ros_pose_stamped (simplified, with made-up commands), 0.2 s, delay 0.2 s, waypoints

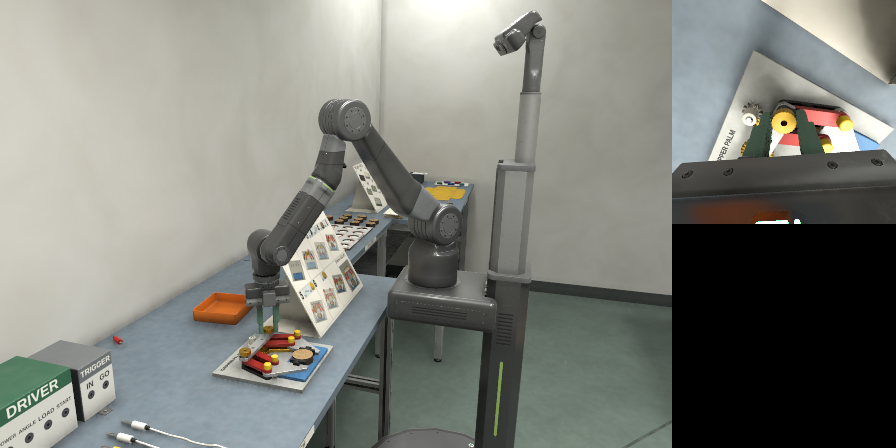R 433 350 59, -1 0 -100, -83 -55 1, 27. Base. Camera -125 1458 644, 31 -92 -24, -95 -32 0
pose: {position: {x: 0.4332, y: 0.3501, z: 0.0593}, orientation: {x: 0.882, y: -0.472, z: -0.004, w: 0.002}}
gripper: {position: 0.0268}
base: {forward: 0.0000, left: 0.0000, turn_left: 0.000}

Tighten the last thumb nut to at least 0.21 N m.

pose: {position: {x: 0.4330, y: 0.3499, z: 0.0605}, orientation: {x: 0.781, y: -0.625, z: -0.001, w: 0.005}}
gripper: {position: 0.0000}
base: {forward: -0.0001, left: 0.0001, turn_left: 0.000}
